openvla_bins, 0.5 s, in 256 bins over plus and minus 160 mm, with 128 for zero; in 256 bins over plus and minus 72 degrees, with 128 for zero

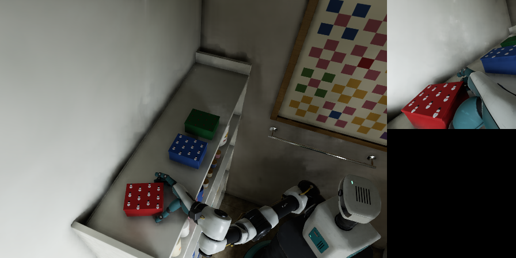R -125 232 888, -92 25 29, -9 -89 45, 96, tips 10 -21 119, 21 127 109, 3 109 123, -13 107 121, -28 104 102. Camera 2274, 1 -66 -75

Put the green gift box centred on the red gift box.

184 97 117 128 130 131 255 134 131 130 128 119 136 128 128 128 128 126 128 128 128 128
